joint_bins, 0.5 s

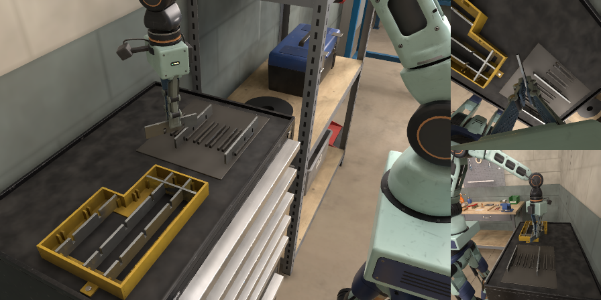R joints 15 31 14 92 -9 58 -48, 556 -44 106, 0 0 -100, 76 -65 0, 4. Torso joints 439. Base. Camera 143 624 604, 32 -73 -61, -92 -39 -1

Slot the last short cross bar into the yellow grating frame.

96 115 117 147 138 121 220 0 128 128 128 128
